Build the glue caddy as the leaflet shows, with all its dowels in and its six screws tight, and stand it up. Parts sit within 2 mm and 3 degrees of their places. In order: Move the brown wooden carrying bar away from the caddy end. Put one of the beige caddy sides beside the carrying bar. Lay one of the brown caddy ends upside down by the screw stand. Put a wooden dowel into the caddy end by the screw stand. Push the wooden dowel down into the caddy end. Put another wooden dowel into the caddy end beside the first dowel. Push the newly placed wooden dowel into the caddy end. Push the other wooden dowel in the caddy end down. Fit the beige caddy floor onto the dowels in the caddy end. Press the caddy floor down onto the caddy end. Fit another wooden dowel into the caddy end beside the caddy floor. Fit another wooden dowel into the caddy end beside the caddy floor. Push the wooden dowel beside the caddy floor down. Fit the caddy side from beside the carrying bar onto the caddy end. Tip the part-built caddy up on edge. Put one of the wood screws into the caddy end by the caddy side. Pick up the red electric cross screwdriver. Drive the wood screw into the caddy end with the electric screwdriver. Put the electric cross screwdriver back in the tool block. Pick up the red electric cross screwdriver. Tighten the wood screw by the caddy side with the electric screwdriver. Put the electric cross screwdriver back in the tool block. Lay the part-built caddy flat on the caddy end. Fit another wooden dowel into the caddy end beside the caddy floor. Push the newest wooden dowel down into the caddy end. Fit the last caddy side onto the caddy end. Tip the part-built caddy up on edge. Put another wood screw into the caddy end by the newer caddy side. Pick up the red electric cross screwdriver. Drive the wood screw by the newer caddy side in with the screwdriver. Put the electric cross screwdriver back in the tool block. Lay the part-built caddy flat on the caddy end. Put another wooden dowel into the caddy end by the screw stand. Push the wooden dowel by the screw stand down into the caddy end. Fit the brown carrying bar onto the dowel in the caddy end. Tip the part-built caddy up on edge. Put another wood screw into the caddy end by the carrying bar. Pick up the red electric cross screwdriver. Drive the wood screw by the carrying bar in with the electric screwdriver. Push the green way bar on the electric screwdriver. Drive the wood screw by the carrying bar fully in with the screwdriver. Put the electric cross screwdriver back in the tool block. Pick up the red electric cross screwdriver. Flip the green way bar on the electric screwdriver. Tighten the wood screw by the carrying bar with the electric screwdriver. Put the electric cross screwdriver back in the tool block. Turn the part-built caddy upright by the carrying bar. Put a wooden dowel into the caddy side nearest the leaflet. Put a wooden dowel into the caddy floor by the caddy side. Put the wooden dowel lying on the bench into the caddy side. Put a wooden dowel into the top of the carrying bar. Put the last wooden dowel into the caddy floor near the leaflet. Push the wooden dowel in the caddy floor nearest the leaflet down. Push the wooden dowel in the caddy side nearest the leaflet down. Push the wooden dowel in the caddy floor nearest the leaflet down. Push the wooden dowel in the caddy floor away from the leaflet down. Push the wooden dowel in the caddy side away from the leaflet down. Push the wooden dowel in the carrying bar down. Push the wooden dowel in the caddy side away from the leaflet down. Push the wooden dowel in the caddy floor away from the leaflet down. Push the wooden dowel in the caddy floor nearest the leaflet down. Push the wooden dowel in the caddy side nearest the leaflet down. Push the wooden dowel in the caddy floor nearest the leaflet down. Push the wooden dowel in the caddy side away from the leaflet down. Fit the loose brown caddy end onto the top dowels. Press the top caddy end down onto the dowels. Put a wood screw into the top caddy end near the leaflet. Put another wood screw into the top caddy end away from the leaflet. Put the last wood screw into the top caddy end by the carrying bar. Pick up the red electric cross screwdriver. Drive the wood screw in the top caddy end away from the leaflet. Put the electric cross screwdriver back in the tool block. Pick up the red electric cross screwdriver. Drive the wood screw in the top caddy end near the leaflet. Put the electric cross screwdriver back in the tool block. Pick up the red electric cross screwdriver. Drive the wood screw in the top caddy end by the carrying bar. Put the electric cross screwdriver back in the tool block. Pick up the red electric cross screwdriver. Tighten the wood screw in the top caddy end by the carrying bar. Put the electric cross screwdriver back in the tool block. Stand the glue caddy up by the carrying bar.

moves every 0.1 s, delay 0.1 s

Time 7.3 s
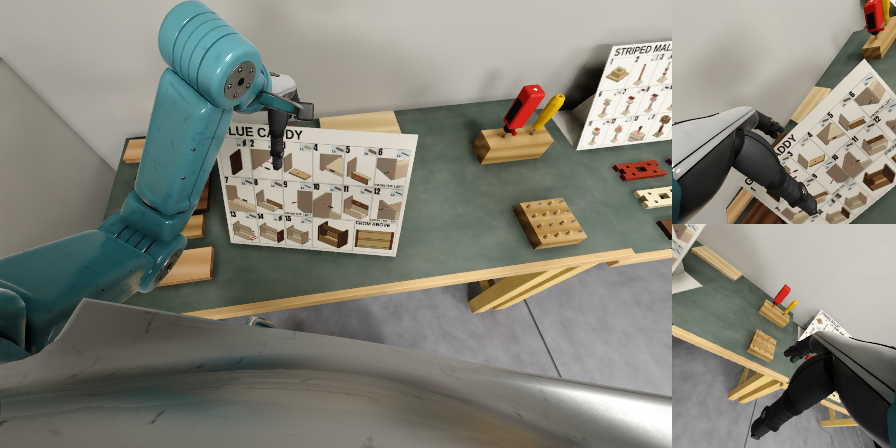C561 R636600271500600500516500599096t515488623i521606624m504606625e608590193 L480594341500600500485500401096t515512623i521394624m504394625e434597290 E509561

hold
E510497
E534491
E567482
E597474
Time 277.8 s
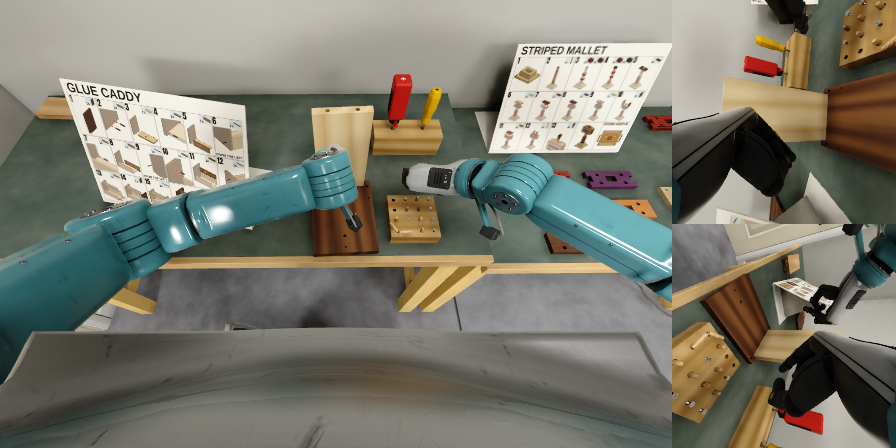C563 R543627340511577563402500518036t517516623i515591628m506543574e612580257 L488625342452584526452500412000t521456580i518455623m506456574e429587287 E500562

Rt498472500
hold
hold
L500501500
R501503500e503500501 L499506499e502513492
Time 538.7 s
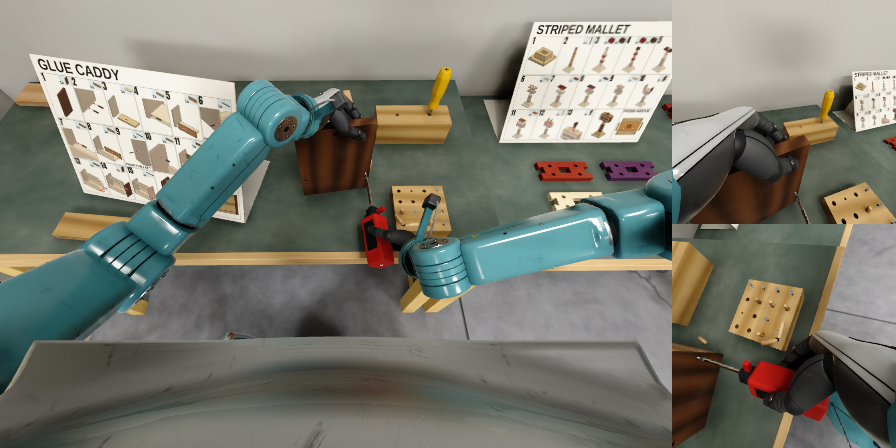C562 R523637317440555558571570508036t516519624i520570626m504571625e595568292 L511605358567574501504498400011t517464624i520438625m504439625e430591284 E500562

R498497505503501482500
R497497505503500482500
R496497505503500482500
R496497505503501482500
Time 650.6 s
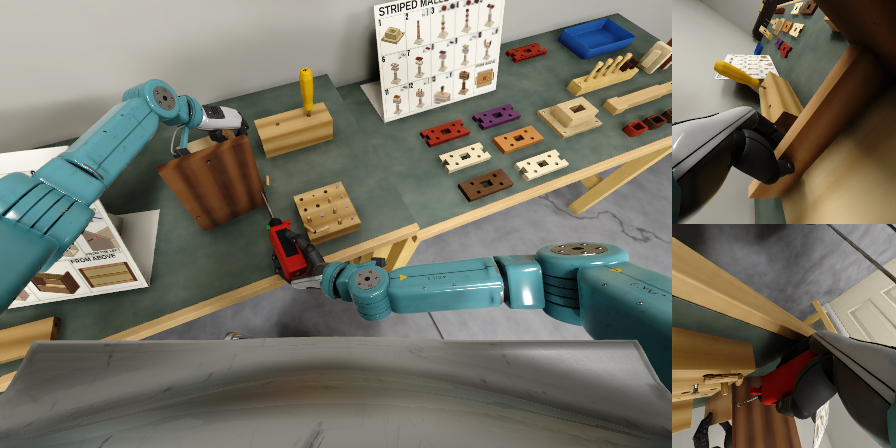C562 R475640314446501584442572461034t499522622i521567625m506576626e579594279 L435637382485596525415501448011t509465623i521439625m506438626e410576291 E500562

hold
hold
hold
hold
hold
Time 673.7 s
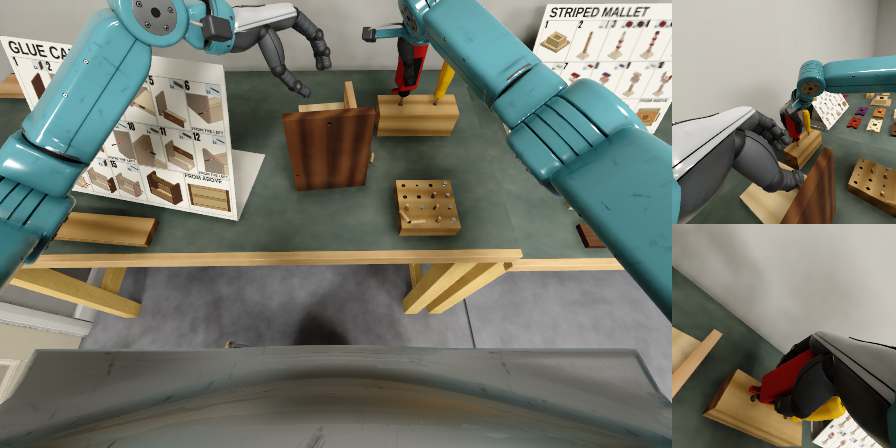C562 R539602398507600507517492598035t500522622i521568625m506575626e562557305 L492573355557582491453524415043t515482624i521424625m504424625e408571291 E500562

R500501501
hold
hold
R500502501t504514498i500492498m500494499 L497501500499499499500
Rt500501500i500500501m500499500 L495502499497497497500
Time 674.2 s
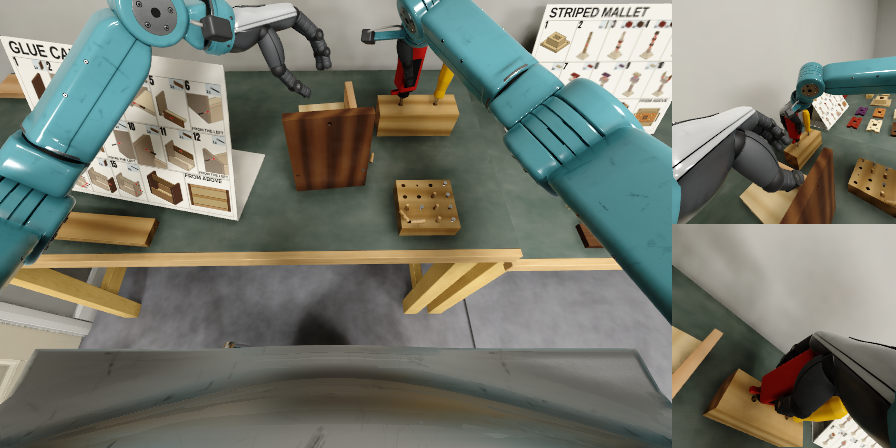C562 R538602399507599507517492598035t500521622i521568625m506575626e561557305 L492573356557582491453524415043t515482624i521424625m504424625e408571292 E500562

Rt500499500i500501500m500501500 L492503498496495495500
Rt501501500 L490504497495494494500
Rt501501500i500501500m500501500 L489505497495494494500
R501500500t501500500i500502500m500502500 L490505497495494494500
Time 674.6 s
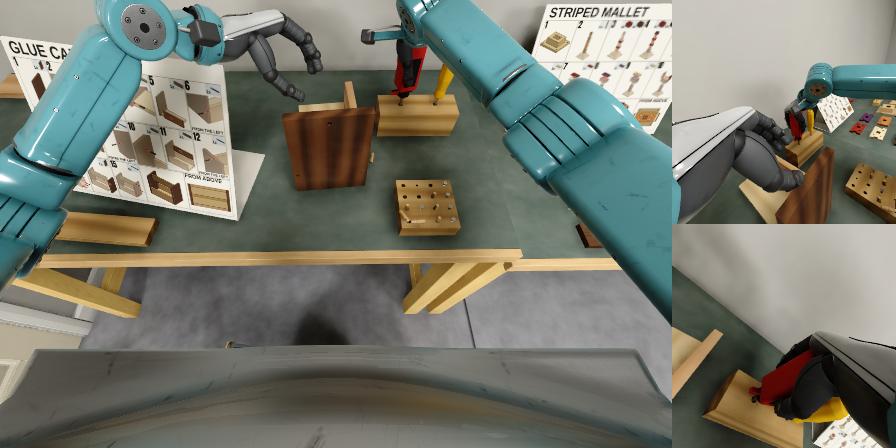C562 R538602399507599507517491598038t499519622i521569625m506576626e561557305 L489575354563577491461521410043t515482624i521424625m504424625e406574288 E500562

R501494500t505493501i500510500m500508500 L490506498494494494500
R501486500t509496501i500505500m499505499 L490506497494494494500
R500477500t511493501i500509500m499506499 L489505496495494493500
R500471500t509498501i500504500m499501499 L489505496495493493500
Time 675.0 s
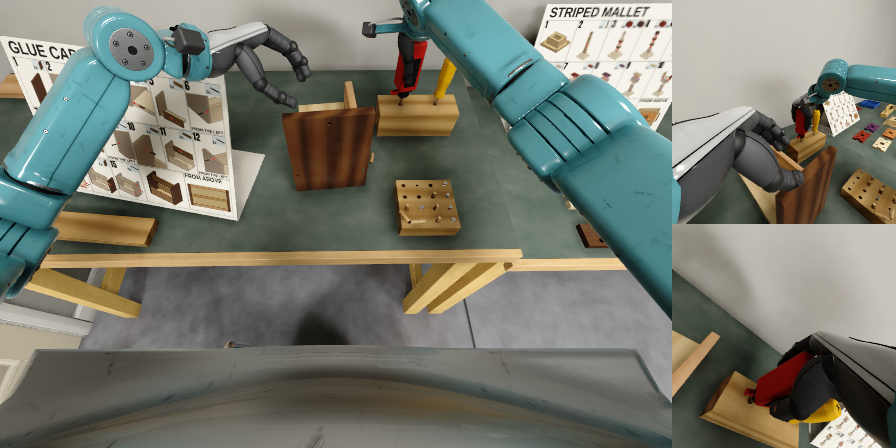C562 R539598399507599507517491598049t506514623i521576625m505582626e562556305 L484577353571570491471517406043t515482624i521424625m504424625e402577283 E500562

R499468500t506494501i500508500m499506500e504483504 L489504497494494494500
R499469499t504498501i500504500m499502500 L490504497494494494500
R500470499t502497500i500505500m500503500 L490504497495494494500
R501472499500499500500m500499500 L490506496495494494500
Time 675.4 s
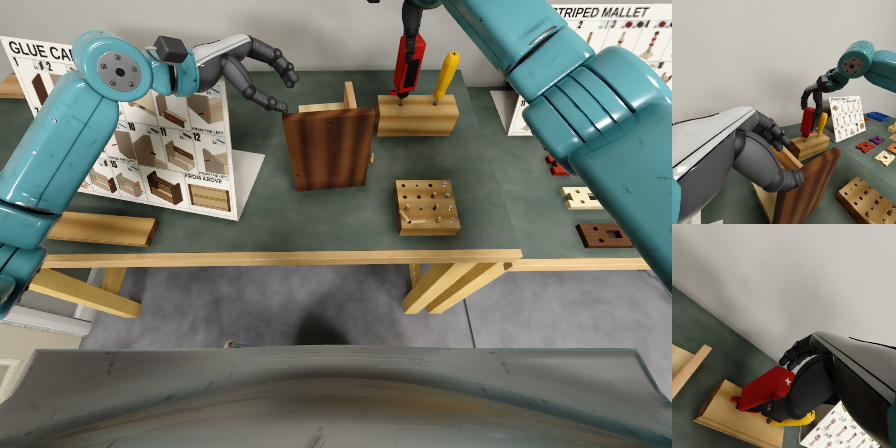C561 R538586399507599507516491598060t514509624i522583625m504586625e564551307 L480579352578562493482511402043t515482624i521424625m504424625e399580278 E500562

R503482493501495498500t501499500 L490505497495493494500
R505493486502490496500 L490505498494493494500
R507501481502487495500 L490504497494494493500
R508503480503487495500 L490504496495494493500
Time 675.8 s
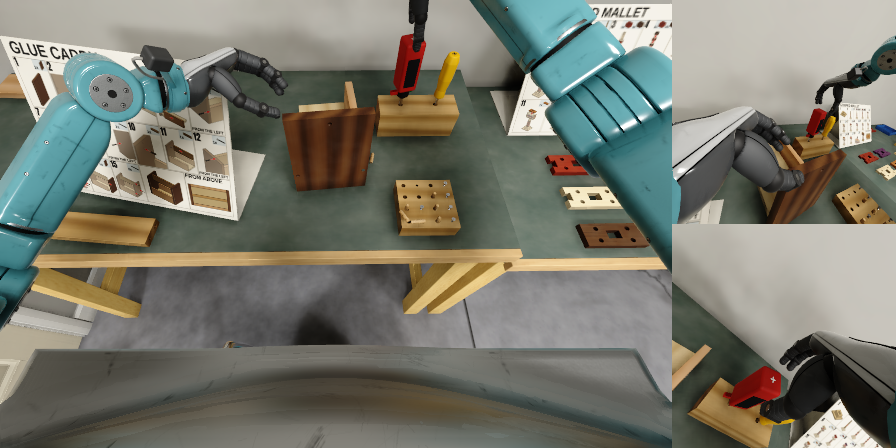C562 R540578395510599511506489599062t515508624i522586626m504586625e570551306 L476580351584554496492504400043t515482624i521424625m504424625e396582272 E500562

R507504479503487494500 L490506496495494494500
R506503479502487494500 L492507496495494494500
R507503480502487495500 L499509498496496496500
R508503481502487495500 L505512499
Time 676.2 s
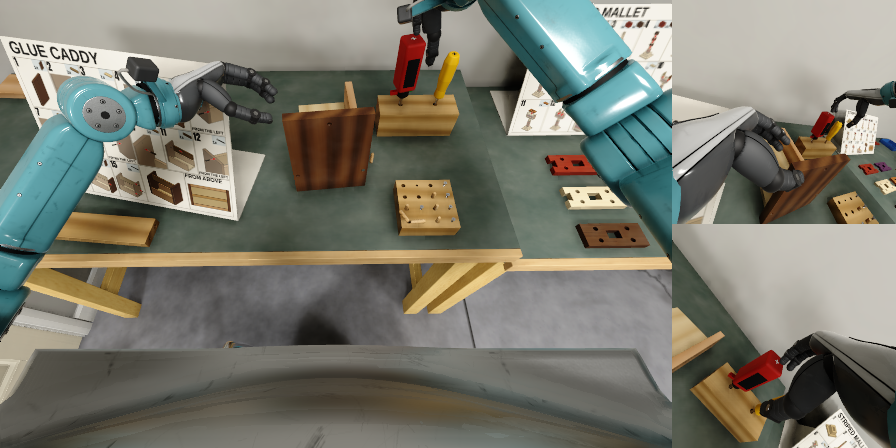C562 R543579386516597518486484598062t515508624i522586626m504586625e582557301 L472582349589546500501497400043t515482624i521424625m504424625e394584267 E500562

R509504481502487495500 L509512500
R508505480503487495500 L508511501500500500500
R508505480503487495500 L506508501
R508504481502487494500e525500485 L504505500
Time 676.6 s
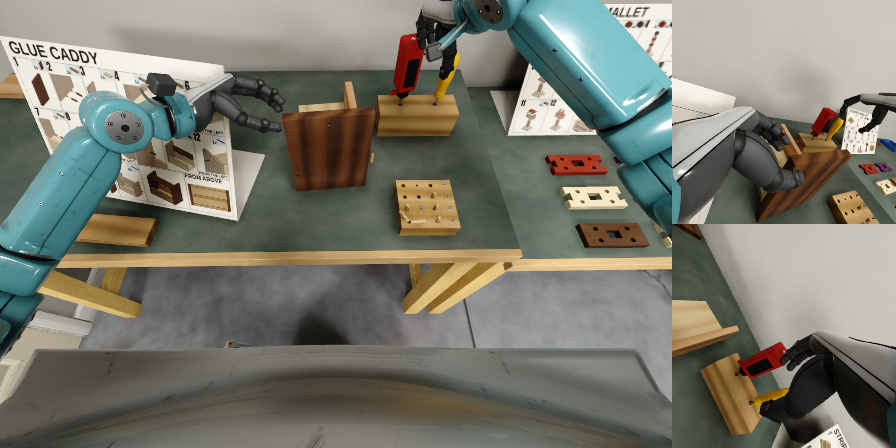C562 R547581378519595526466482592062t515508624i522586626m504586625e593561295 L475587349589545500502496400043t515482624i521424625m504424625e396587266 E500562

R507504483502489495500
R506502487502492497500 L501501500
R504502491501494498500
R502501494500496499500
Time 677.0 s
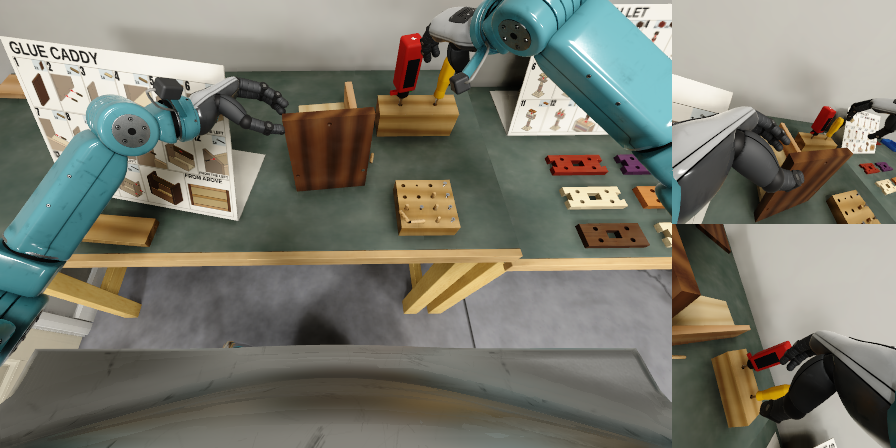C561 R550583372521592533450482585062t515508624i522586626m504586625e604563289 L476589350589545500502496400043t515482624i521424625m504424625e398588266 E500562

hold
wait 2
Rt500499500i499501500m500499500
Rt500495501i498506501m500488496
Rt500488500i496513500m501467479
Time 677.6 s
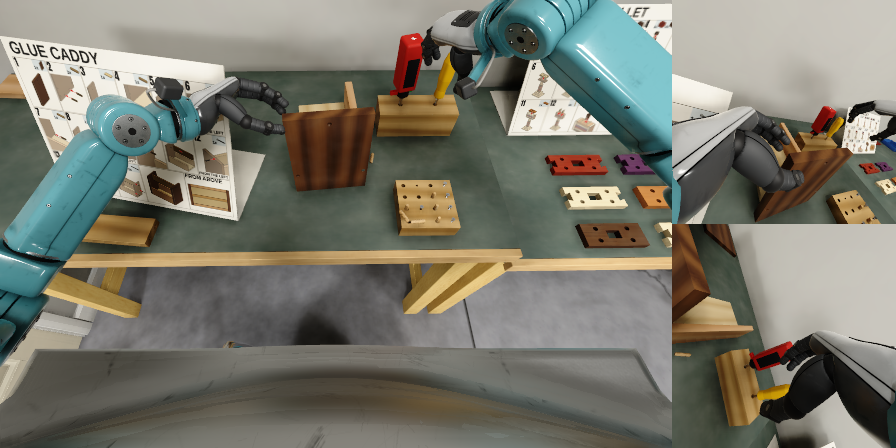C561 R550583371521592532449482584062t515508624i521586626m504585625e604563289 L476589350589545500502496400043t515482624i521424625m504424625e398588266 E500562

Rt500483499i495516498m501462461
Rt500485498i496513497m501474457
hold
Rm501498488
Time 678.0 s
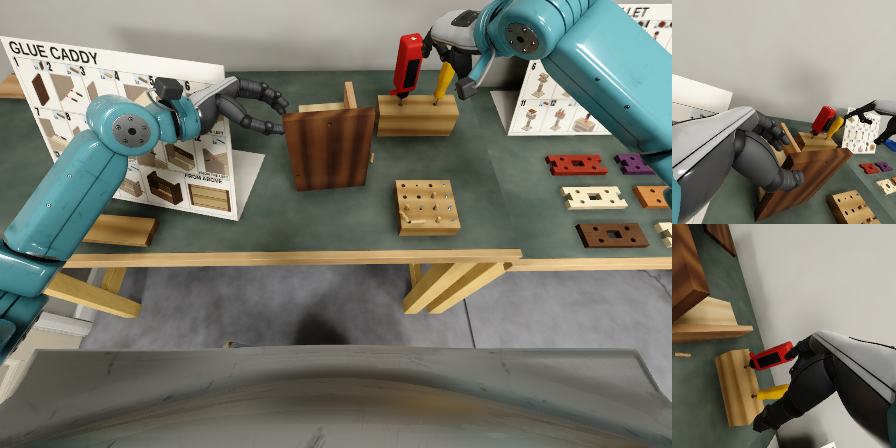C561 R550583371521592532449482584068t515491624i516603624m505545587e604563289 L476589350589545500502496400043t515482624i521424625m504424625e398588266 E500562

R500500500500500499500m501500496
hold
Rm500500499
R500502498500499500500t501502501i500498501 L501500500
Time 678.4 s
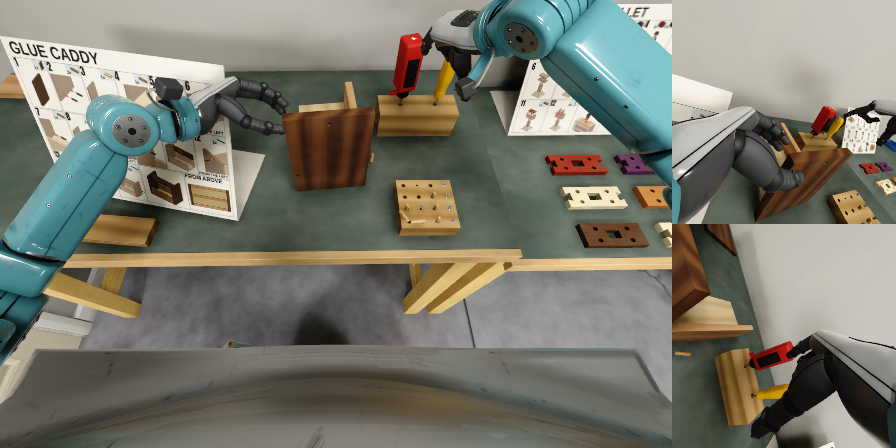C561 R550583371522592532449482584072t515488623i515606623m506544575e604562289 L476589350589545500502496400043t515482624i521424625m504424625e398588266 E500562

R501505494501496499500 L503501500
R501510490502493497500t500506501i500494502 L506502500
R502515486502491496500 L508503500
R501517484502489496500t500505501i500492501 L509503500
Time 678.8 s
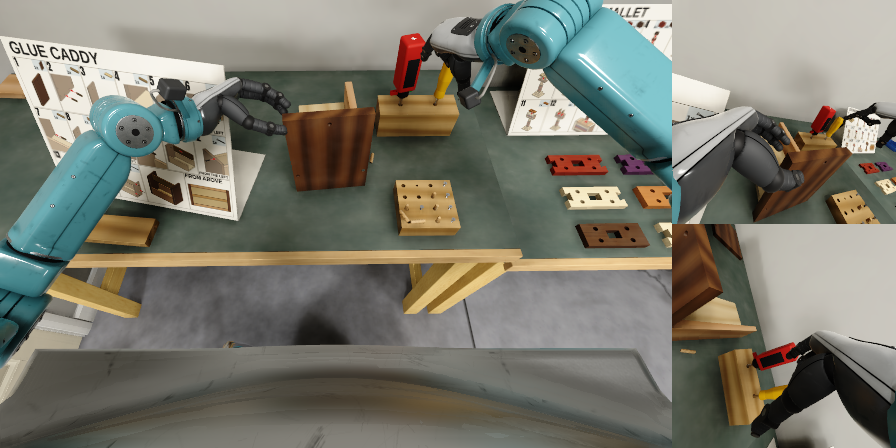C561 R550586369522591535444482581068t516490624i515603625m506544575e606563287 L478589350589545500502496400043t515482624i521424625m504424625e398589266 E500562

R501518482502488495500t500504500 L510504500
R502518482503488495500t500508500i500496500 L510505500
R502518481503489495500t500509500i500496500 L509505499
R502517480502489495500t500506499i500491500 L508505499
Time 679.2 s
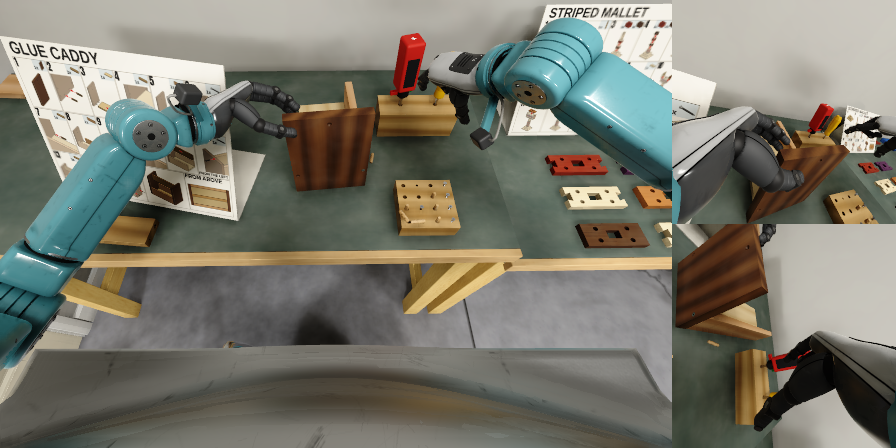C561 R551594361522588543428484568054t515500626i516595626m506544575e614565278 L482591350589545500502496400043t515482624i521424625m504424625e402591267 E500562

R502516481502488496500t500505499i500496500 L507505500
R503516481502488496500t500509500i500493500 L506504501
R502516481503488495500t500508500i500496500 L505503501
R502516481503489495500t500509500i500491500
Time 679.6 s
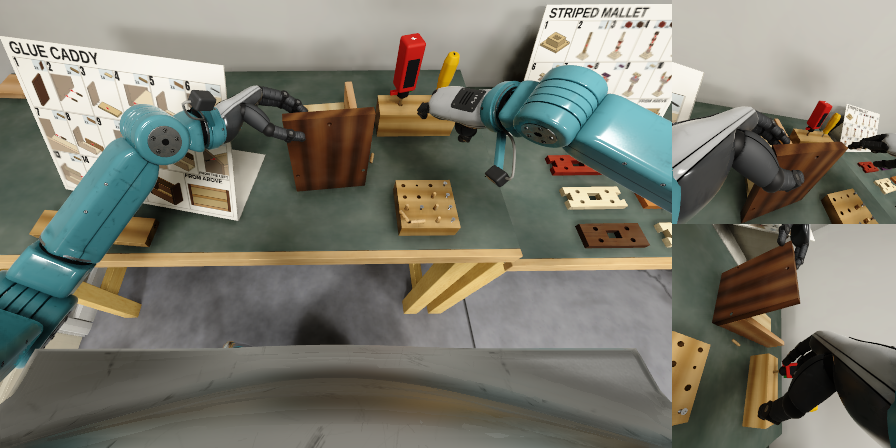C561 R552600354520585549418487555044t515507625i516588626m506544574e618565273 L485593350589545500502496400043t515482624i521424625m504424625e404592267 E500562

R503517482502489495500t500501500i500497500
R503518482502488495500t501514498i501484498m500500498
R502517482502488495500t500501500i500497500m500500499
R501517482502489496500t499505500i499495500m500500501
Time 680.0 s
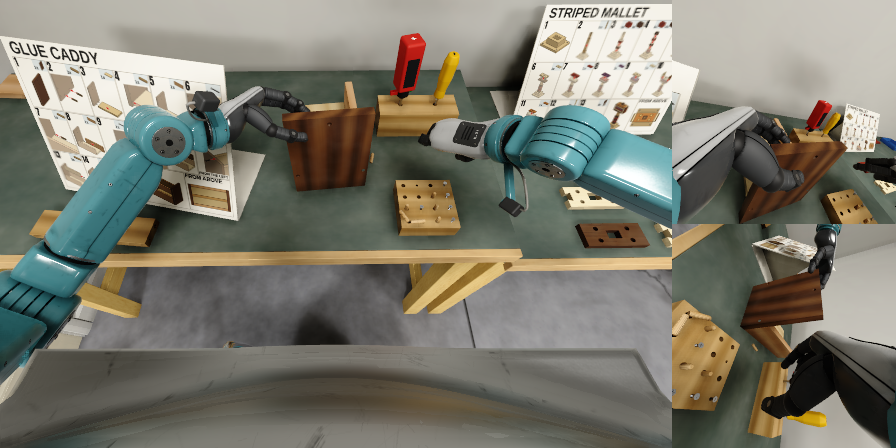C561 R552607346517581556409492540030t516515625i516578625m506544574e623564266 L486593350589545500502496400043t515482624i521424625m504424625e404592268 E500562

R501516482503489496500t499502500i499497500m500500501
R502515484502489496500t500509500i500489500
R502513487502491496500t500505499i500494499
R501510491501494497500t501518496i502483496m500500497
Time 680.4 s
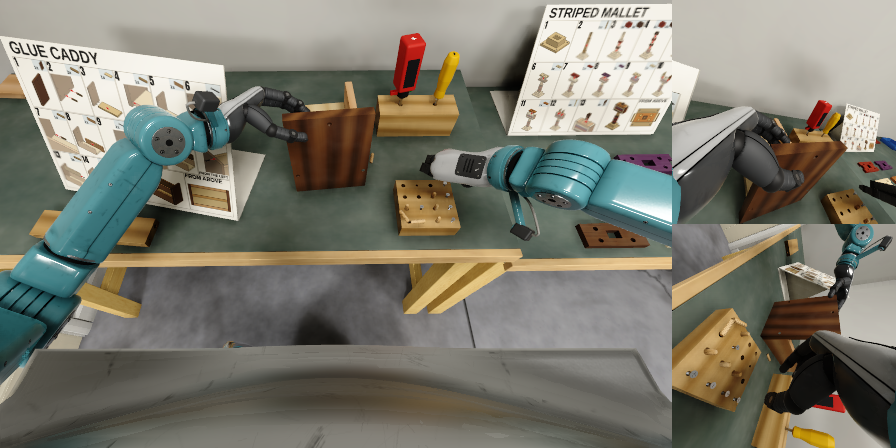C561 R553614338512578562403497522017t515524624i515568625m506544574e626562261 L486593350589545500502496400043t515482624i521424625m504424625e404592268 E500562

R500507493501496498500t500502500i500497500m500499500
R500503496501497499500t500500501i499500501m500500501
Rt500497502
Rt501516495i502484494m500501499
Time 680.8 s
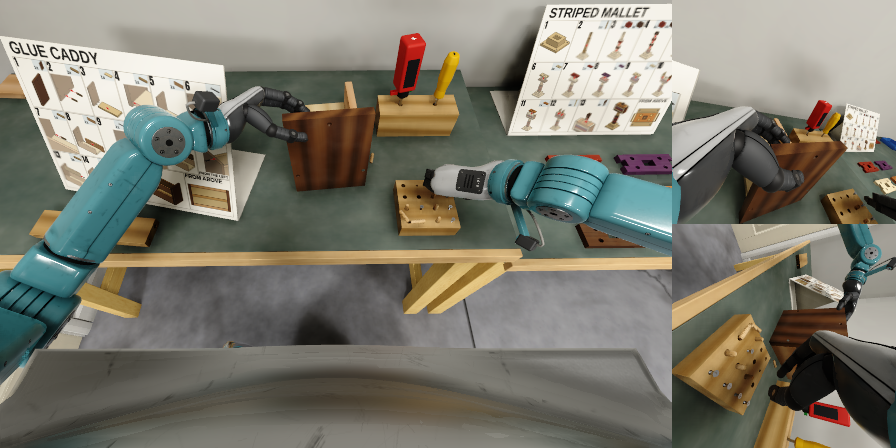C561 R553617336510576564401499517008t515529624i516563625m506543574e626562260 L486593350589545500502496400043t515482624i521424625m504424625e404592267 E500562

Rt500501500i500499500m500501500
Rt500509497i501493498m500500499
Rt499493502i498509503m500500501 Lt500495500i500504500m500505500
Ri499506502
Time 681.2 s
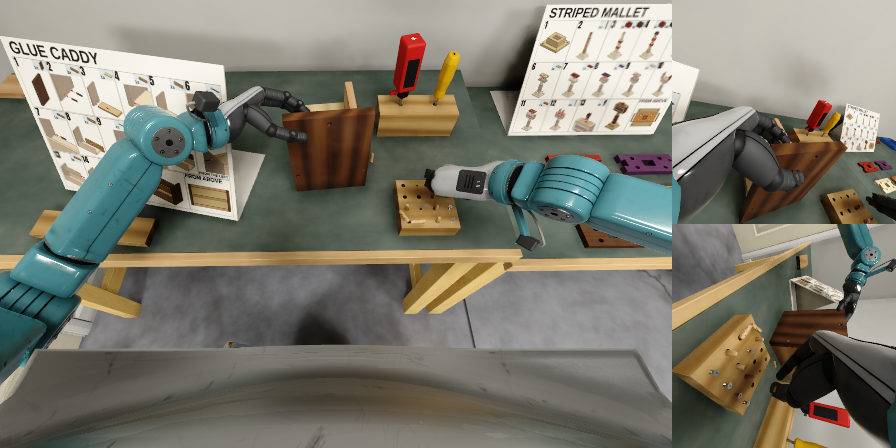C561 R553617336510576564401500516000t516537622i516556623m506544573e627562260 L486593350589545500502496400043t515482624i521424625m504424625e404592267 E500562

Li500504500m500505500
Lt500496500i500504500m500505500
Li500504500m500505500
Lt500496500i500504500m500505500
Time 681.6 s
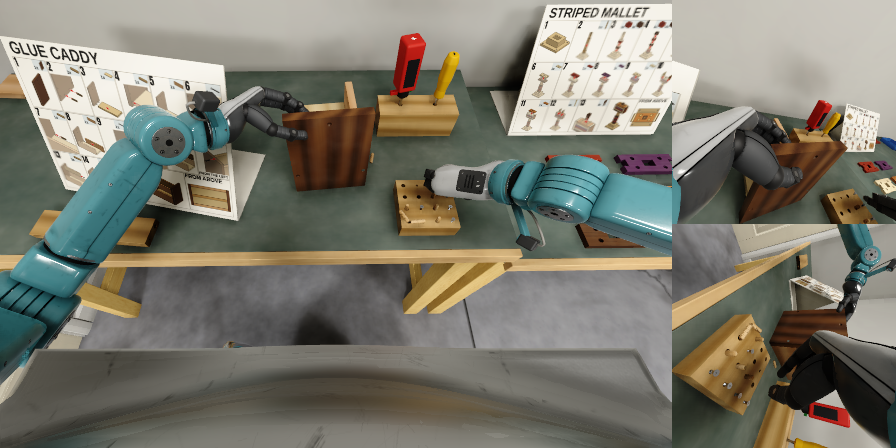C561 R553617336510576564401499516007t515531624i515563625m506544574e627562260 L486593350589545500502496400031t515476624i521430625m504431625e404592267 E500562

Lt500496500i500504500m500505500
Lt500496500i500504500m500505500
Lt500496500i500504500m500505500
Lt500496500i500504500m500503500
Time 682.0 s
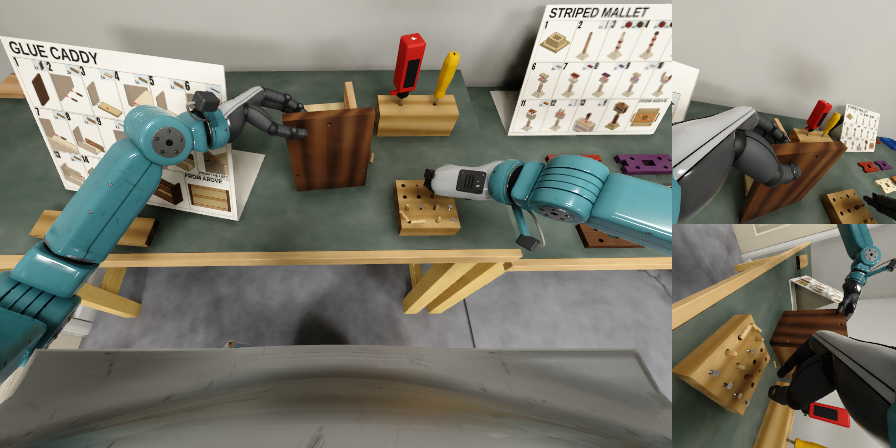C561 R553617336510576564401499516007t515531624i515563625m506544574e627562260 L486593350589545500502496400022t515473624i521434625m504436625e404592268 E500562

Lt500496500i500505500m500500499
Lt500496500i500505500
Lt500496500i500499500
Lt501491498i500506498m500504499
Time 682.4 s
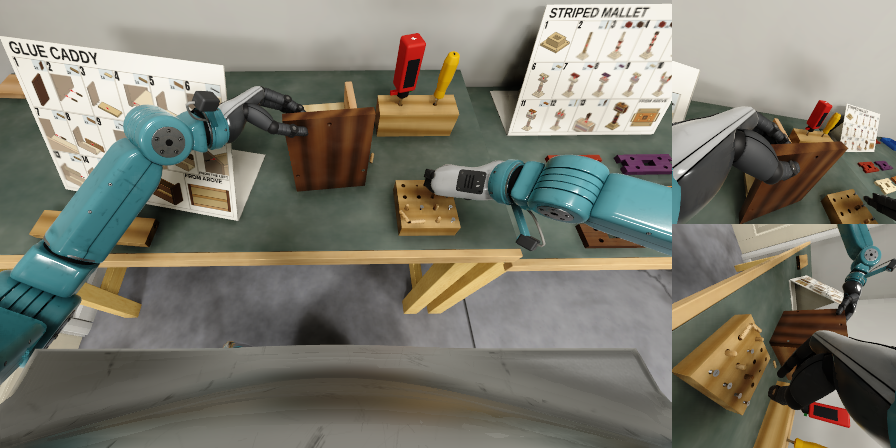C561 R553617336510576564401499516007t515531624i515563625m506544574e627562260 L485593350589545500502496400016t515468625i521438626m504437625e404592267 E500562

Lt503474489i499519492m501510496
Lt505460478i498529486m501516493
Lt506457474i498531484m501517492
Li498531484
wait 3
L501500496502500500500
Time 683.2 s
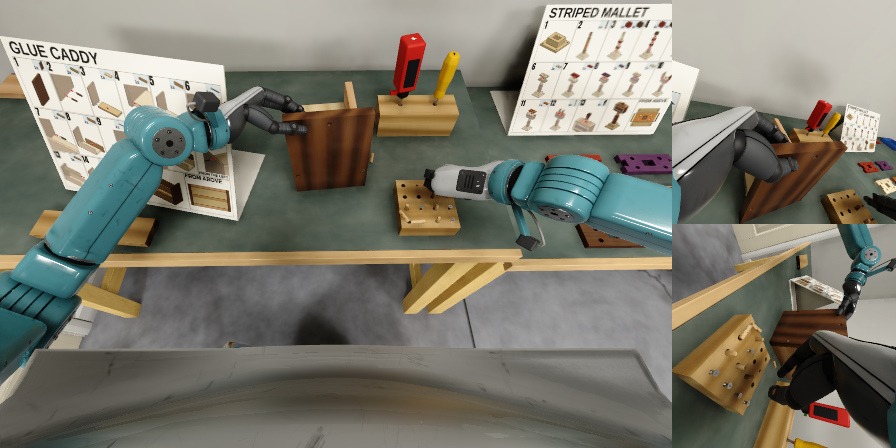C561 R553617336510576564401499516007t515531624i515563625m506544574e626562260 L486593350589545500502496400011t515465624i521439625m505439625e404592267 E500562

L501500492504500500500
R500500500 L501501488505500500500
L501502486506500501500
L502502483509501501500
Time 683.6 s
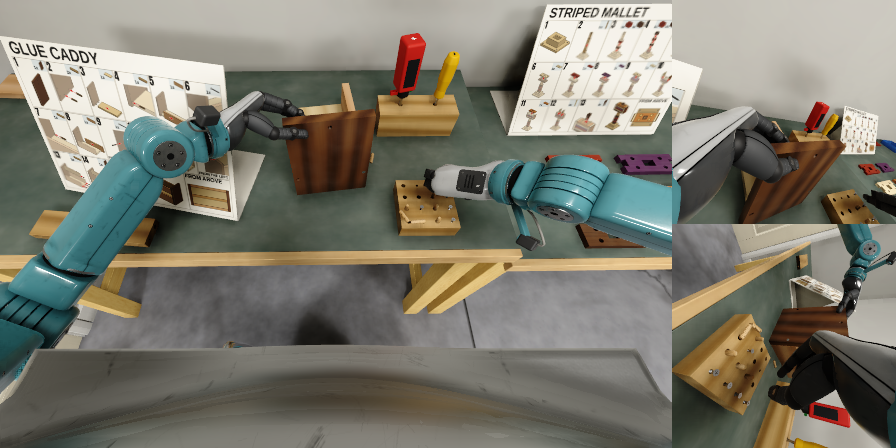C561 R553617336510576564401499516007t515531624i515563625m506544574e626562259 L486594346589545505503504400011t517465624i520438625m505439624e403594262 E500562

L502502481511501501500
L503502479511501502500i499533483
L505504478511501502500
L505506478512501501500
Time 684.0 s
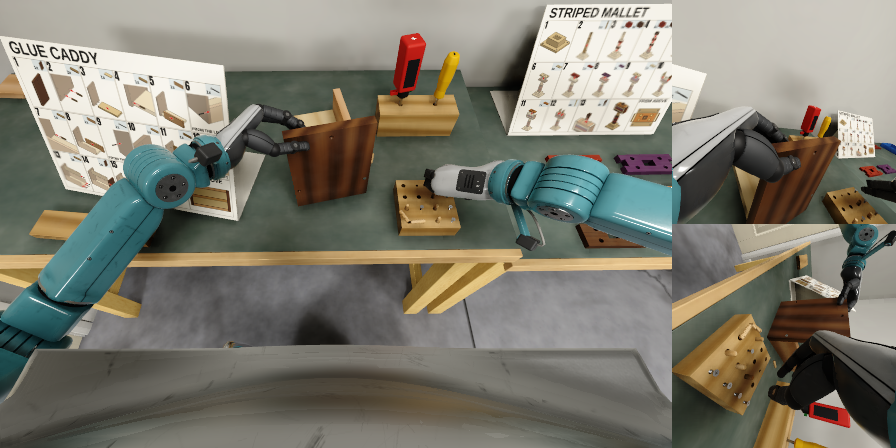C561 R553617336510576564401499516007t515531624i515563625m506544574e627562260 L486594340588546511503518402010t520465624i520438625m505441624e402596256 E500562

L505507477511501501500
L504509477511501502500t498459475m500513494
L503512478511501502500
L501515479511501503500
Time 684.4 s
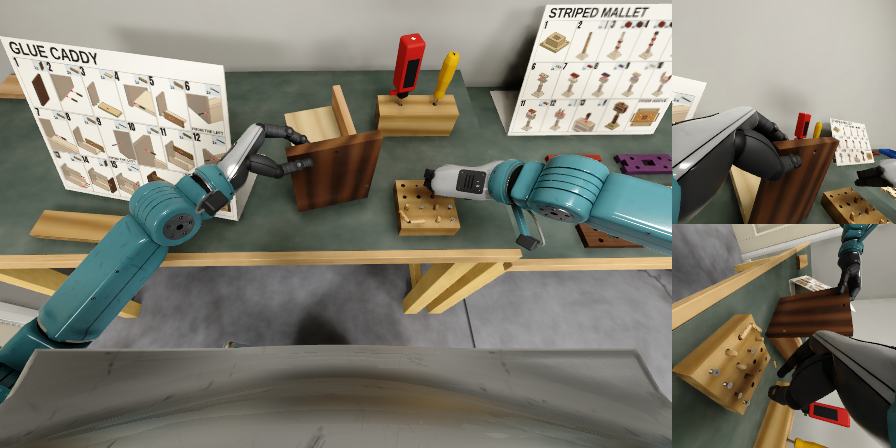C561 R553617336510576564401499516007t515531624i515563625m506544574e626562260 L488595331588544520503536407010t522464623i521437626m506441624e402599246 E500562

L500517480510501503500t500459475i498533483m499514493
L500520482510501503500
L500522483510501503500
L500523484509500503500
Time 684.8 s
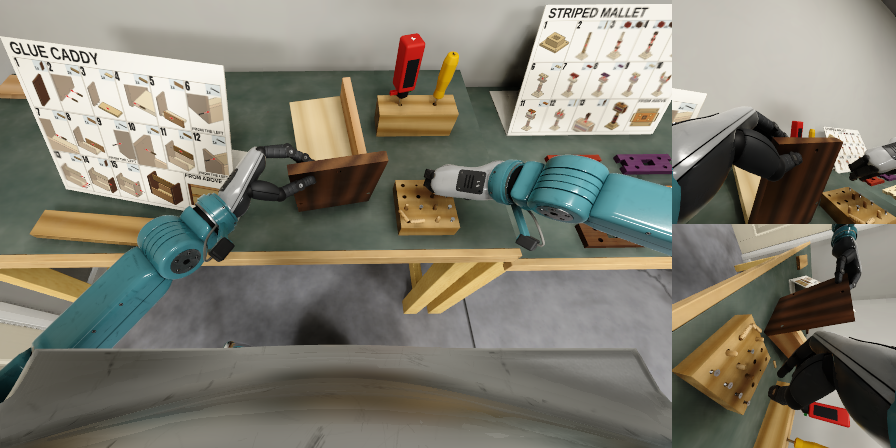C561 R553617336510576564401499516007t515531624i515563625m506544574e626562260 L489597323587540528502554416008t526461622i522436626m504441625e400599236 E500562

L500524484509500504500
L500526485509500504500
L500526486508500504500
L499522492504500503500
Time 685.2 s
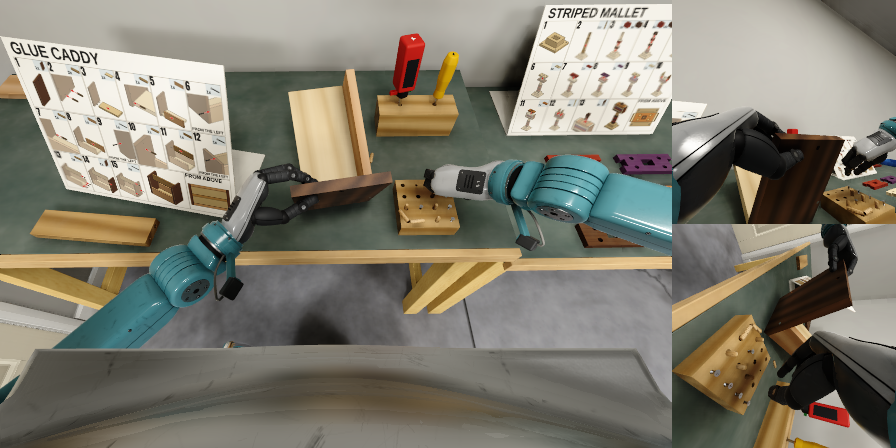C561 R553617336510576564401499516007t515531624i515563625m506544574e626562260 L489601317587536534502566425007t529460622i522435626m504440625e400599232 E500562

Lt494464478
L498516503
hold
hold
L498514503495499503500
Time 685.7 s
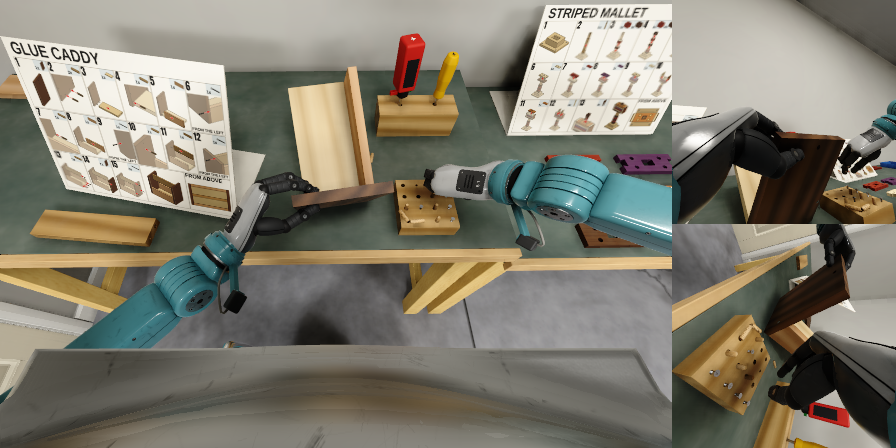C561 R553617336510576564401499516007t515531624i515563625m506544574e626562260 L490602315587535535501570428007t530460621i522435626m504440625e399598230 E500562

L499512503493499502500
L500510503490498501500
L501507502488498501500
L501505501488498501500
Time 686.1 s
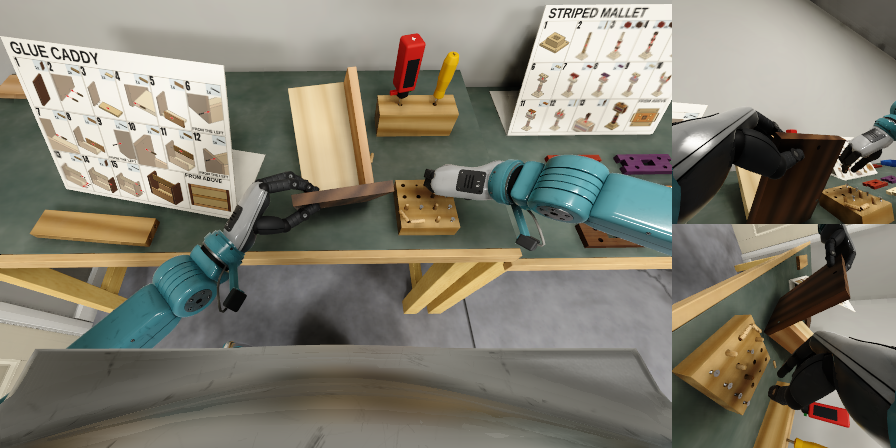C561 R553617336510576564401499516007t515531624i515563625m506544574e626562260 L490602315586537535503565424008t529460622i522435626m503439625e402600228 E500562

L501503501488498500500
L502501500489498500500
L503500499489498500500t496462476m502517492
L503499498490498499500
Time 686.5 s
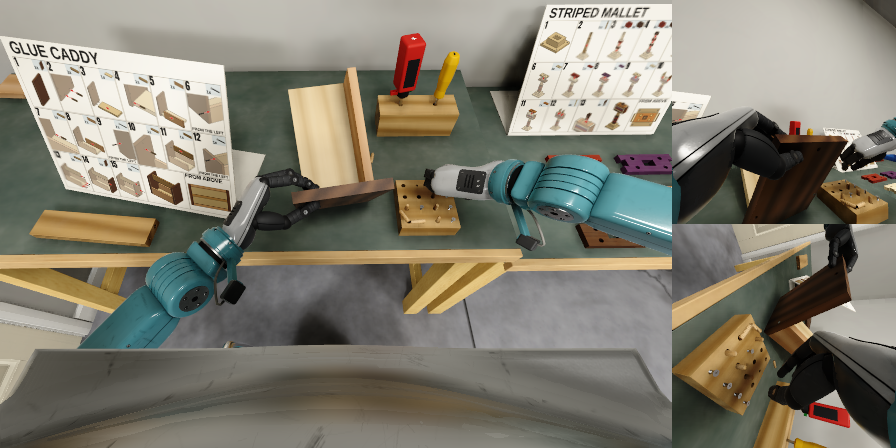C561 R553617336510576564401500516007t515531624i515563625m506544574e627562260 L490601315585541532505554416010t526461622i522436626m503438625e407602223 E500562

L502499498492498499500
L501499498495499500500
L500499498496500500500t499461475i497533484m500518491
hold
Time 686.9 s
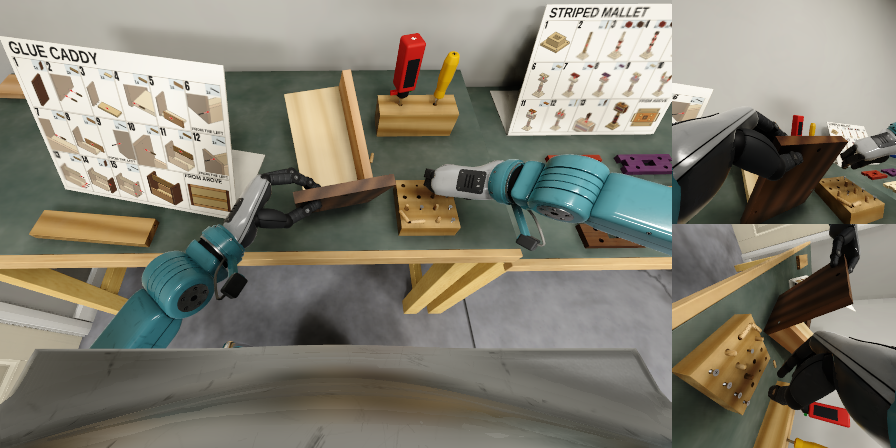C561 R553617336510576564401499516007t515531624i515563625m506544574e626562260 L491600315585543530508547412010t526462623i522436626m505437625e411603221 E500562

hold
hold
hold
L501503497497498500500
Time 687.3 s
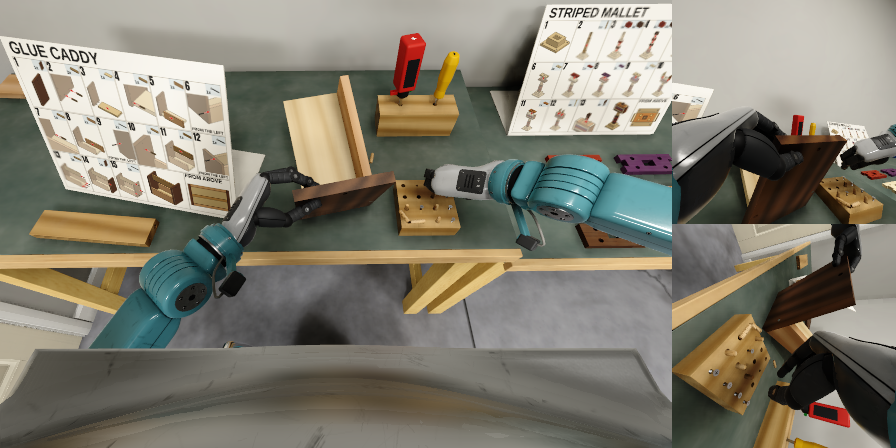C561 R553617336510576564401500516007t515531624i515563625m506544574e626562260 L491599315585543530508546411010t526462623i522436626m506438625e411603221 E500562

L502504494496496500500
L502507488500498500500t500461475
L502510484506501502500
L502512483509501503500
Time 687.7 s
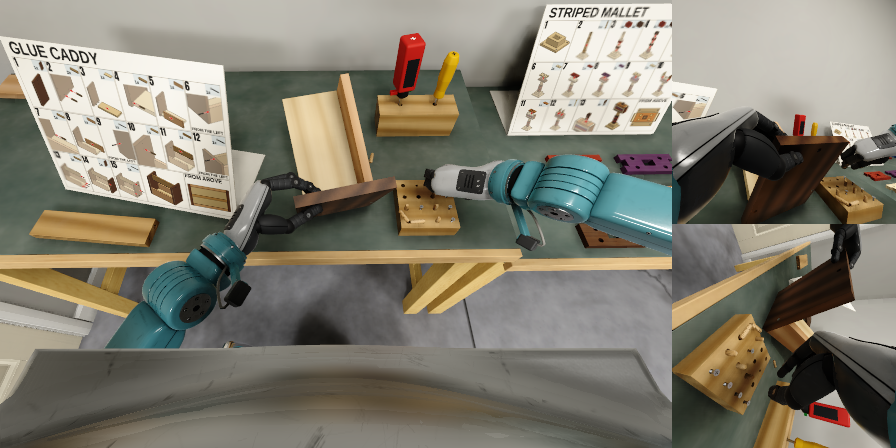C561 R553617336510576564401499516007t515531624i515563625m506544574e626562260 L491600311584543534510549413010t526462623i522436626m506437625e413603215 E500562

L502514484510501502500
L502515485510502502500
L501516487510502503500
L500517489509501503500
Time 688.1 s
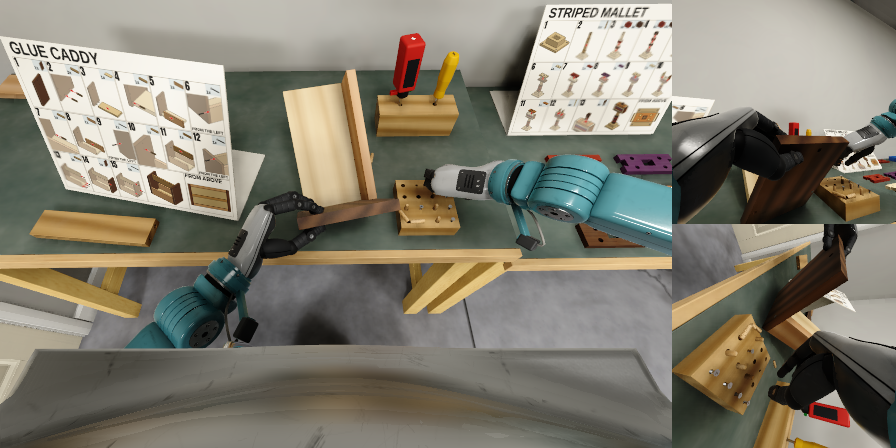C561 R553617336510576564401499516007t515531624i515563625m506544574e626562260 L492604306584539539508562422010t527462623i522436626m506437625e410601213 E500562

L500518490509501503500t501461474m499519491
L500520492509501504500
L500520496508501503500
L500517499504501503500t495462477i497534483m500518492
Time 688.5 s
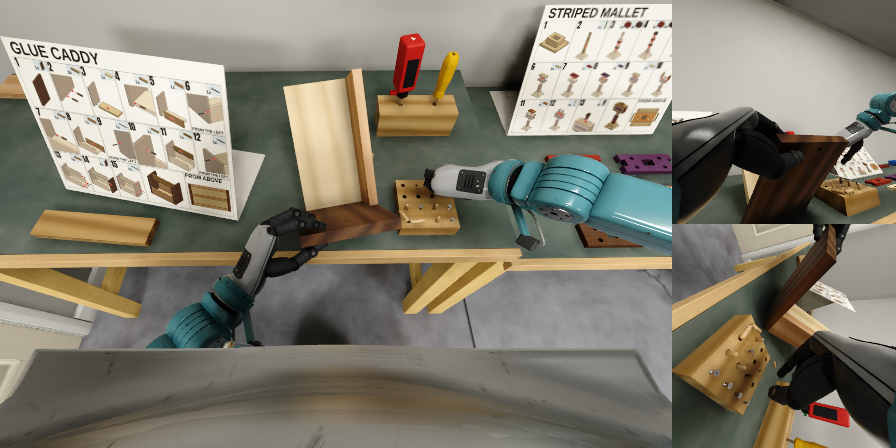C561 R553617336510576564401499516007t515531624i515563625m506544574e626562260 L493608301583533545505576435009t529461622i523436626m505438625e406599214 E500562

L499513502500500502500
hold
hold
L501507500493498501500
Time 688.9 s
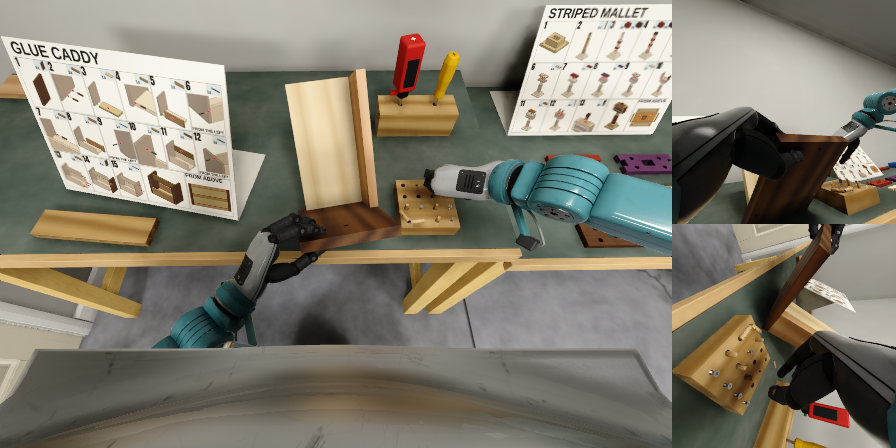C561 R553617336510576564401499516007t515531624i515563625m506544574e626562260 L493609301583532545504578437009t528461622i522436626m504438625e406599215 E500562

L502505495490497500500
L503507491495497501500
L502510490503498502500
L502514488508500502500
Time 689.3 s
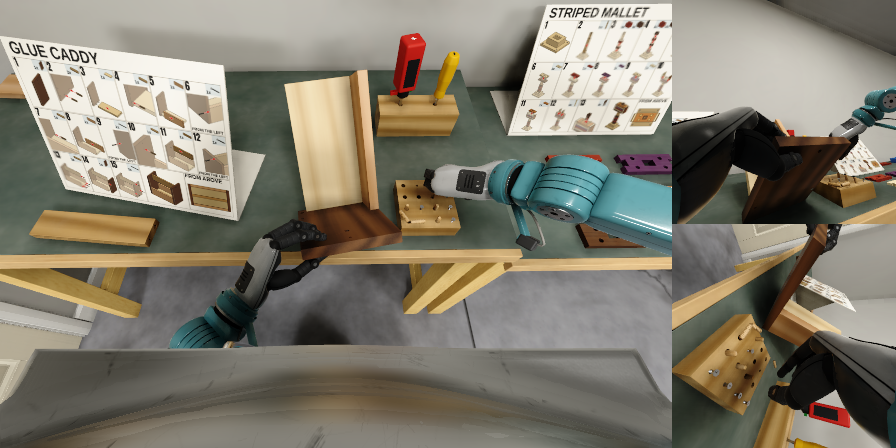C561 R553617336510576564401499516007t515531624i515563625m506544574e626562260 L493610298581535546505575434011t524462623i521436626m503437626e408599209 E500562

L503516488510500502500t499460475
L503517488510500502500
L503516488510500503500
L503516489510500503500
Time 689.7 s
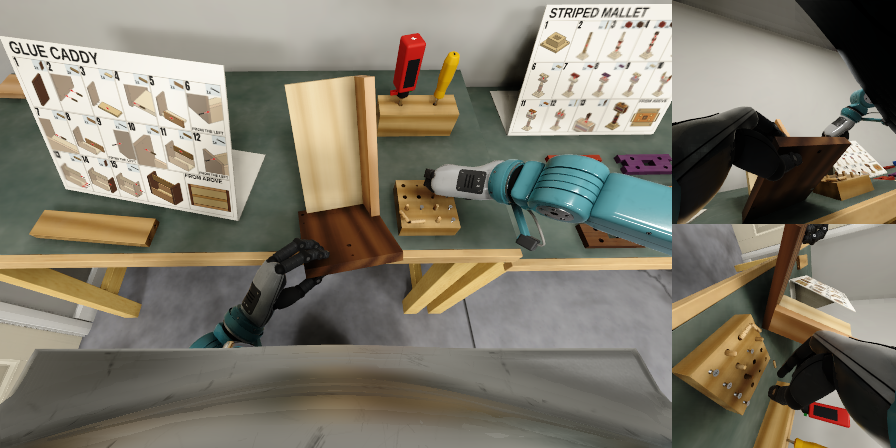C561 R553617336510576564401499516007t515531624i515563625m506544574e627562260 L494616293580530552503585447011t524463623i521437626m503437626e410599209 E500562

L502517490510500502500
L501518491510500502500t501460475
L501519492510500502500
L501519493510500502500
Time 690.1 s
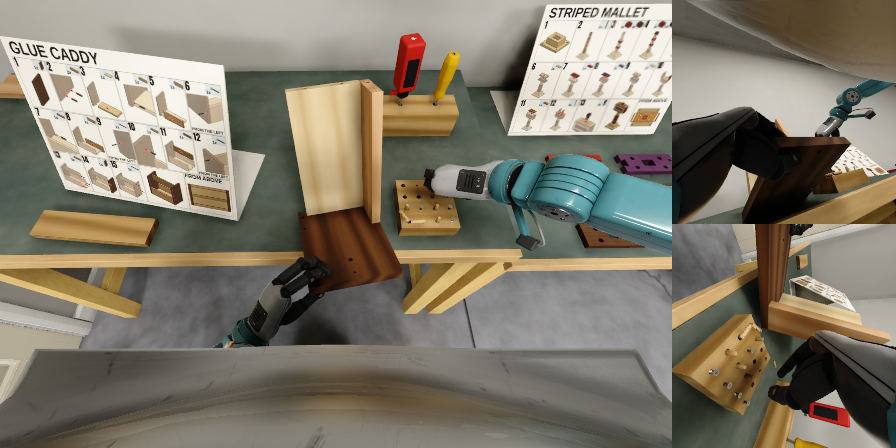C561 R553617336510576564401500516007t515531624i515563625m506544574e626562260 L495624288579522557500593464011t524463623i521437626m503437626e414602211 E500562

L501518493509500503500
L502517495509500502500
L502517496508500502500
L501516497508500502500
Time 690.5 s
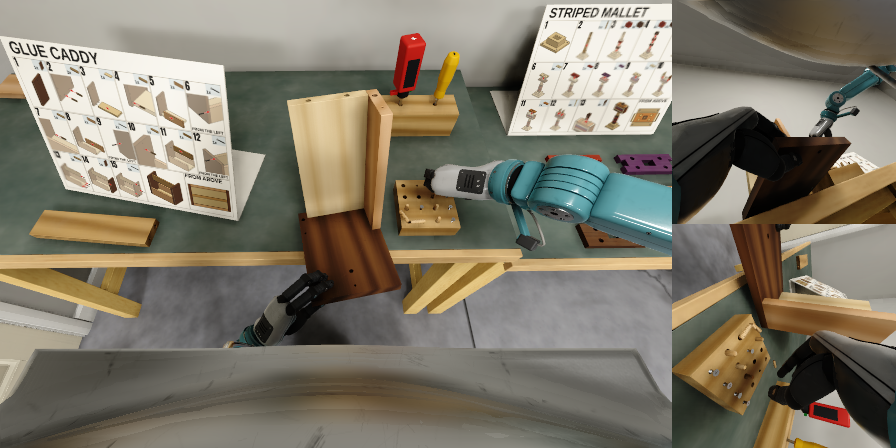C561 R553617336510576564401500516007t515531624i515563625m506544574e626562260 L496632286579515560497598479011t524463623i521437626m503437626e418605215 E500562

L501514498507500502500t502459474i499532484
L501509499504500501500
hold
hold
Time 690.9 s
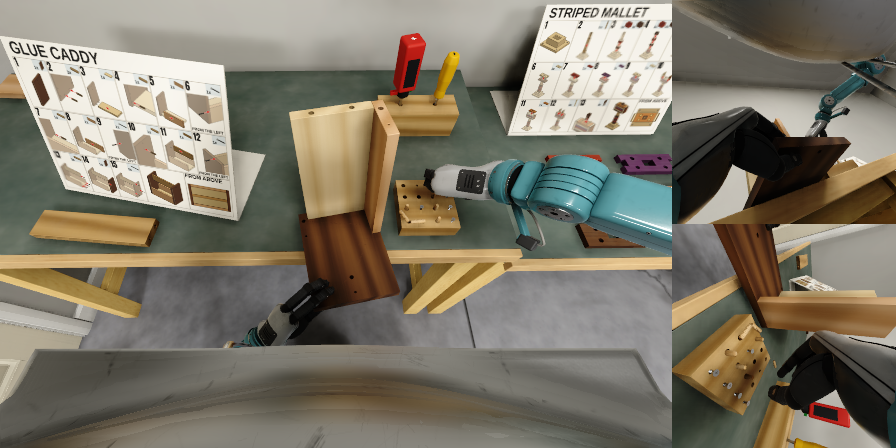C561 R553617336510576564401500516007t515531624i515563625m506544574e626562260 L496635285578512561495599488011t524463623i520437626m503437626e421606219 E500562

hold
L500504499500500500500
L500509498503500501500
L500510498505500501500
L500509498504500501500
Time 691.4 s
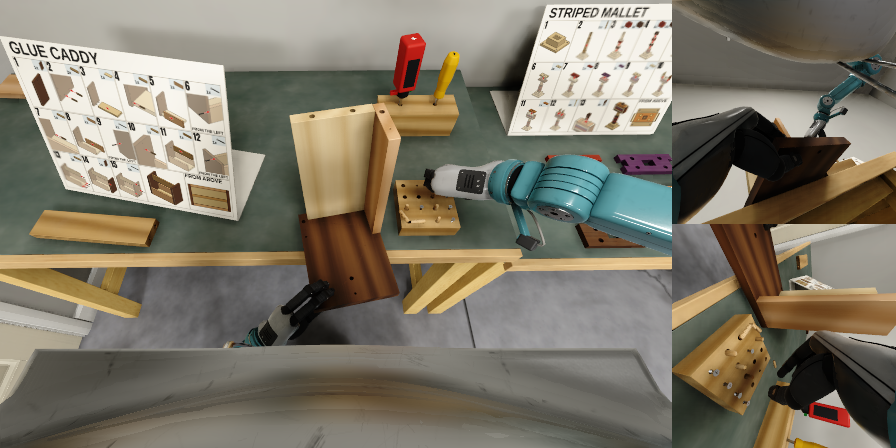C561 R553617336510576564401499516007t515531624i515563625m506544574e626562260 L496638285578510561494599492011t524463623i520437626m503437626e423607221 E500562

L499506500t503459473
L499503503500501500500
L499501506
L499500510499501500500
